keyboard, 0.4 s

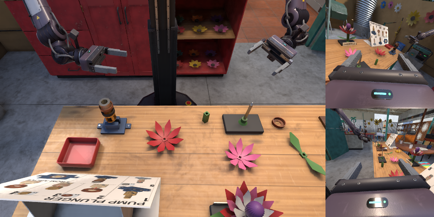R -175 422 573, 98 7 -16, -15 -13 -98, 110. L 356 449 585, -80 7 -60, -60 -26 76, 110. Base. Camera 678, -3 77 64, 100 4 0

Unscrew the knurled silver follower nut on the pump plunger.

R> f19 L> f19
